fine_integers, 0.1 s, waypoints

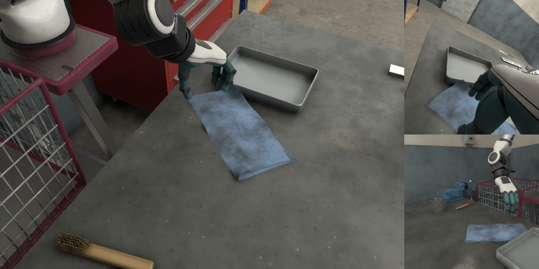R 272 -559 89, 1 0 -100, 89 -45 1, 56, tips 15 12 124, 21 82 125, 4 83 125, -12 84 122. Camera -225 -827 578, 58 32 -75, 47 -88 0
27189,-55949,8945,26686,16406,168,5582,1485,1194,12447,2115,8225,12549,415,8328,12526,-1239,8388,12189

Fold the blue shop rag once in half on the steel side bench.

28062,-57726,7674,27225,15432,188,5397,1475,1208,12446,2118,8084,12548,413,8168,12519,-1240,8231,12186
